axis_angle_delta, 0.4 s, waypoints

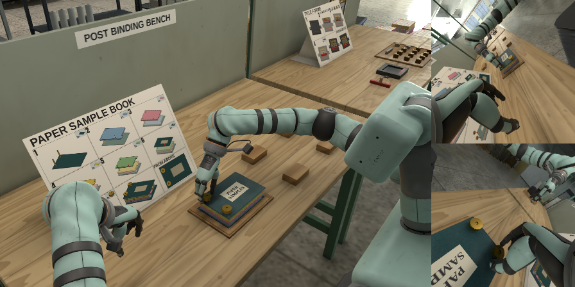R 592 16 62, 0 0 -100, -11 99 0, 20, tips 12 17 104, 13 62 106, 5 37 62. L 565 285 129, 0 0 -100, -26 97 0, 29, tips 12 -11 105, 13 -67 105, 5 -37 62. Base. Camera 98 558 711, 54 -63 -55, -75 -66 1

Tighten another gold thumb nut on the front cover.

right position: -0.1 0.1 0.0; rotation: 0.03 0.02 1.00 10.4; thumb: 0.0 0.0 0.0; index: 0.0 0.0 0.0; middle: 0.0 0.0 0.0
left position: 0.0 0.0 0.0; rotation: -0.98 0.09 -0.16 0.1; gripper: 2.9; thumb: 0.0 0.0 0.0; index: 0.0 0.0 0.0; middle: 0.0 0.0 -0.1
base: 0.0 0.0 0.0
